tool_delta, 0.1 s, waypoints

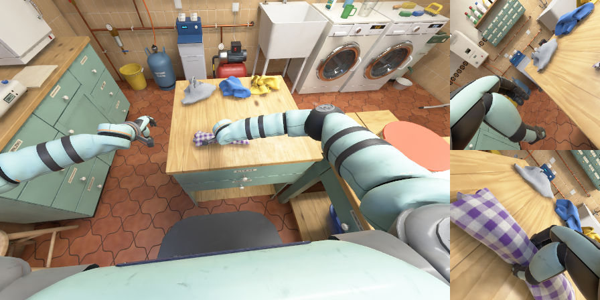R -18 587 423, 0 100 0, -10 0 99, 14, tips 14 29 103, 17 56 104, 3 55 104. L -292 482 388, 0 97 25, 2 25 -97, 50, tips 13 -8 104, 18 -70 105, 3 -71 105. Base. Head -6 54. Camera 1423, 1 85 53, 100 -1 0

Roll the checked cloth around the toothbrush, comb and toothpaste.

R500500500500500500486t501511496i500491497m500496499 L500501500t500500500i500500500m500500500 B500500500 E500499
